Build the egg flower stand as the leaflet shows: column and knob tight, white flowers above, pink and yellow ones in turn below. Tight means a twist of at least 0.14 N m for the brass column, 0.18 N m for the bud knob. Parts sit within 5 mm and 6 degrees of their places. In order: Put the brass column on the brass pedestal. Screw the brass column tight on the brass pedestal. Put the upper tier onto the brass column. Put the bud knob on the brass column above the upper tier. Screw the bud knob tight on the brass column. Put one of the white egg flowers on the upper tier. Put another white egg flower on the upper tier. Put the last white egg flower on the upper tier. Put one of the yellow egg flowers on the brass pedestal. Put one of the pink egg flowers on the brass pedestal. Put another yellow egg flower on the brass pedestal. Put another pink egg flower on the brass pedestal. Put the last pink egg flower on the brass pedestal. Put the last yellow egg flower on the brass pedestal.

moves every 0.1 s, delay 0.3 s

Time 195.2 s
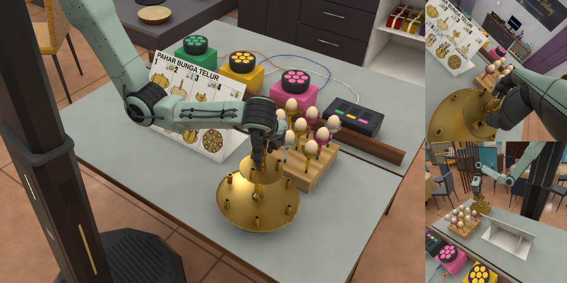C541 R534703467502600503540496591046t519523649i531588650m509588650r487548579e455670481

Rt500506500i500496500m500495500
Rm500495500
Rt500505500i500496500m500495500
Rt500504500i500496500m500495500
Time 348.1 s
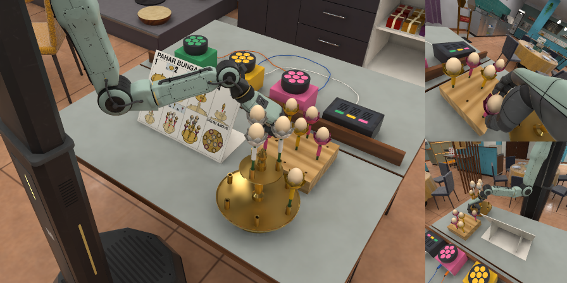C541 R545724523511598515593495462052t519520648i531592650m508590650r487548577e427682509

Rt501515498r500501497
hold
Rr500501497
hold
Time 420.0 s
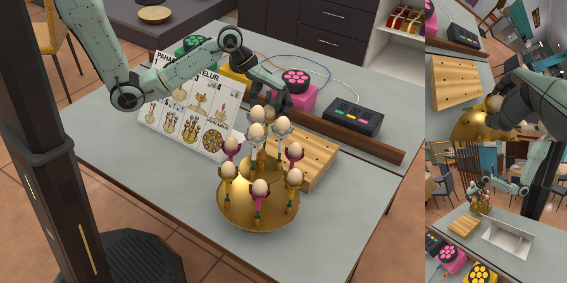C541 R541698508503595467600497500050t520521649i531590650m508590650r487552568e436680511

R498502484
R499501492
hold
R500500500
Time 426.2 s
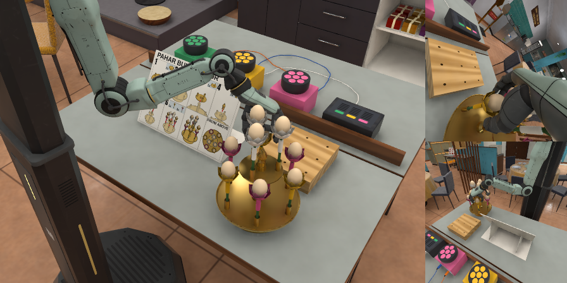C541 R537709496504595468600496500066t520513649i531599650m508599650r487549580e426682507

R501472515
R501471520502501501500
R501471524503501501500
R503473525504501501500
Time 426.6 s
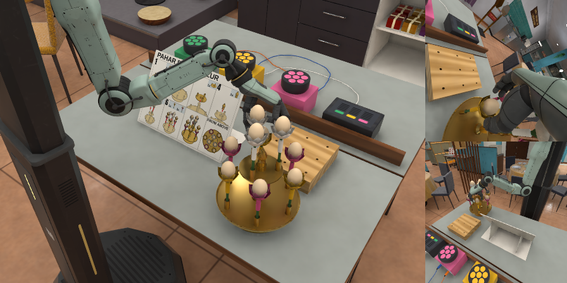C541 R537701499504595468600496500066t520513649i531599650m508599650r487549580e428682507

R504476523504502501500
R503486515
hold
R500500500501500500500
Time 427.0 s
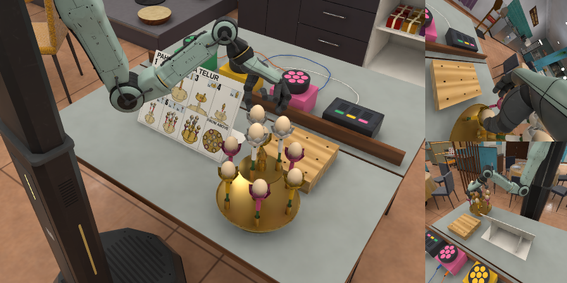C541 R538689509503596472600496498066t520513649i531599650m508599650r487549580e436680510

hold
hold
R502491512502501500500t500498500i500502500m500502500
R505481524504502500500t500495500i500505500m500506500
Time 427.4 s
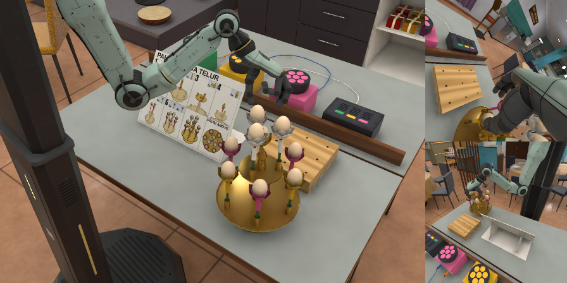C541 R539687512503597474600497497066t520513649i531599650m508599650r487549580e439679511

R506476528505502500500t500492500i500509500m500509500
R505476527506501500500t500490500i500511500m500511500
R504476525507501499500t500489500i500511500m500511500
R504476523506502499500t500488500i500511500m500511500
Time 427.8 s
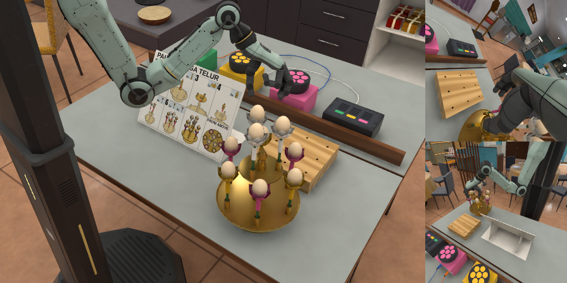C541 R540681518502597478600496495072t520510649i531602650m508602650r487549580e443678513

R504480519505502500500t500488500i500511500m500511500
R504486515504501500500t500489499i499509499m500511500
R503493508i500506499
Rt500496499
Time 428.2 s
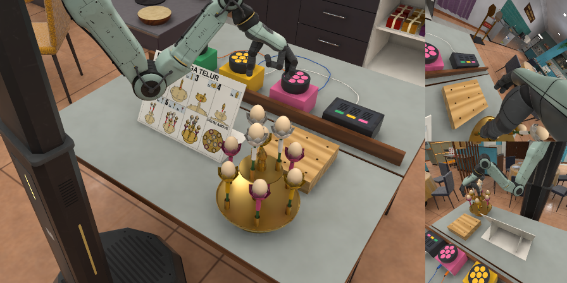C541 R542671529503599486600496493101t520496649i531617651m508616650r487549580e451675517

Ri500504499
hold
hold
hold
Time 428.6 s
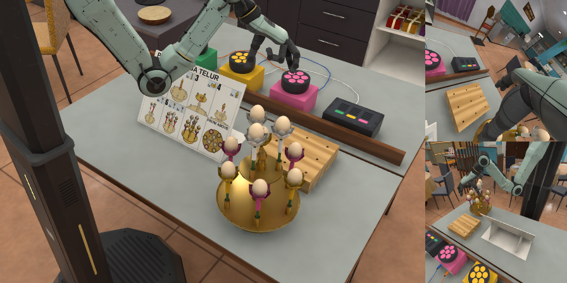C541 R543668532503599489600496492115t520487648i531623650m509625650r487549580e455673519

hold
hold
hold
hold
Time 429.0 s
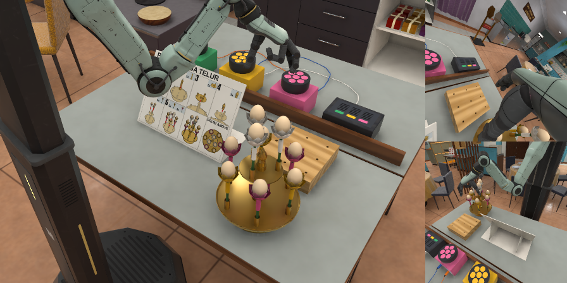C541 R543668532503599489600496492115t520487647i531625649m509625650r487549580e455673519

hold
hold
hold
hold
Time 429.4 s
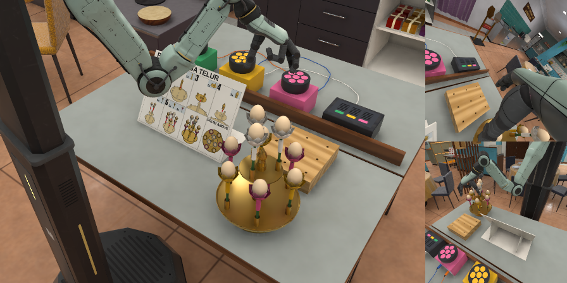C541 R543668532503599489600496492115t520487647i531625649m509625650r487549580e454673519

hold
hold
hold
hold
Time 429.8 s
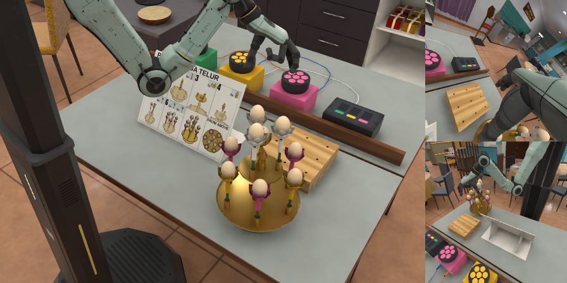C541 R543668532503599489600496492115t520487647i531625649m509625650r487549580e454673519

done
